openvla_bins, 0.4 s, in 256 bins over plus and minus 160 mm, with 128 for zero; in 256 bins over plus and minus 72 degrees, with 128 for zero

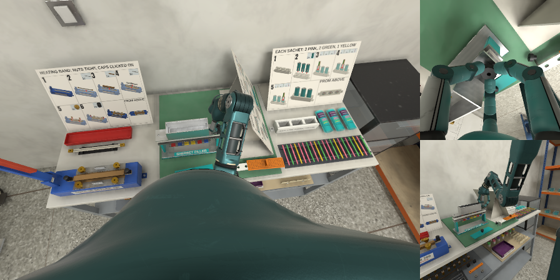R 33 -57 779, -10 45 89, 39 84 -38, 18, tips 0 -18 150, 13 8 150, -16 9 151. Base. Head -7 62. Camera 824, 0 -47 -88

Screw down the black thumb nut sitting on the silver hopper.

128 128 128 128 112 99 39 128 119 132 139 134 134 116 136 134 128 128 128 128 128
